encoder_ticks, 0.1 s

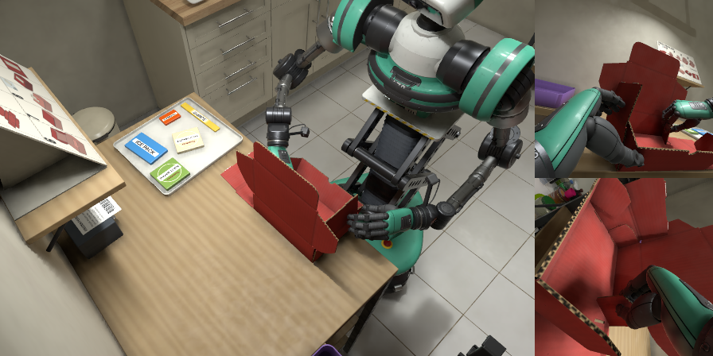R joints 27 36 -29 116 45 -54 -42, 532 -88 872, 56 -1 -83, 28 95 17, 0, tips 15 40 123, 20 52 125, 3 51 125, -12 51 120, -28 49 109. L joints -19 12 6 122 106 -34 -38, 433 127 902, 41 -86 -29, -80 -18 -57, 85, tips 16 5 124, 20 -96 125, 4 -94 125, -13 -96 121, -28 -96 107. Torso joints 233. Base. Camera 965 362 1785, -41 -44 -80, -71 70 -3
2358,2453,1715,3364,2558,1428,1572,0,15,40,123,20,52,125,3,51,125,-12,51,120,-28,49,109,1836,2185,2113,3436,3253,1663,1613,85,16,5,124,20,-96,125,4,-94,125,-13,-96,121,-28,-96,107,233,0,0,2048

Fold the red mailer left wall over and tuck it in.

2359,2451,1709,3350,2565,1431,1565,0,18,61,114,19,29,113,4,46,123,-12,52,120,-28,49,109,1858,2180,2094,3414,3301,1692,1522,77,16,-5,126,20,-91,126,4,-94,125,-13,-90,121,-28,-93,108,233,0,0,2048
